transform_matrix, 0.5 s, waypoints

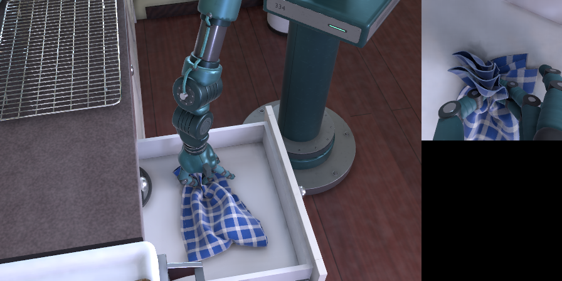R 624 -9 25, 1 0 -100, -91 42 0, 5, tips 0 -12 142, 35 78 145, 12 13 146, -12 9 144, -35 87 141. Camera 1186 483 1102, -50 -39 -77, -59 81 -3
matrix: -0.425 -0.905 0.006 0.624 -0.905 0.425 0.004 -0.009 -0.006 -0.004 -1.000 0.025; gripper: 0.005; thumb: 0.000 -0.012 0.142; index: 0.035 0.078 0.145; middle: 0.012 0.013 0.146; ring: -0.012 0.009 0.144; little: -0.035 0.087 0.141

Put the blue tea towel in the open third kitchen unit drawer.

matrix: -0.425 -0.905 -0.001 0.621 -0.905 0.425 -0.002 -0.010 0.002 0.000 -1.000 0.021; gripper: 0.009; thumb: 0.000 -0.027 0.146; index: 0.035 0.088 0.139; middle: 0.012 0.027 0.149; ring: -0.012 0.027 0.149; little: -0.035 0.093 0.137
